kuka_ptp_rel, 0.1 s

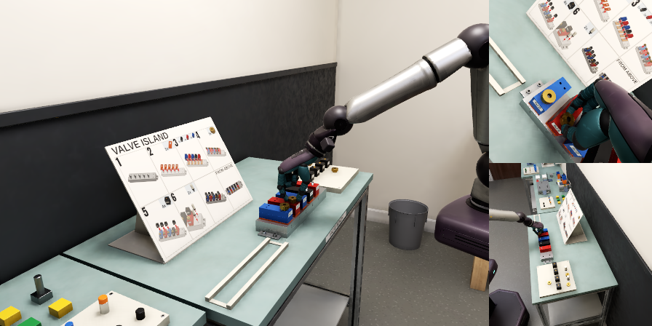R joints -72 25 -23 96 7 24 7, 389 451 83, -1 0 -100, 73 68 -1, 7, tips 13 31 123, 15 63 125, 6 43 64, -9 41 57, -21 40 52. Torso joints 549. Base. Camera -296 1109 472, 77 -56 -29, -60 -80 -3

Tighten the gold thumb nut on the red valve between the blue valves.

PTP_REL {A1 0.07, A2 -0.03, A3 0.09, A4 0.01, A5 -0.09, A6 -0.01, A7 0.06}
GRIP(0.0)
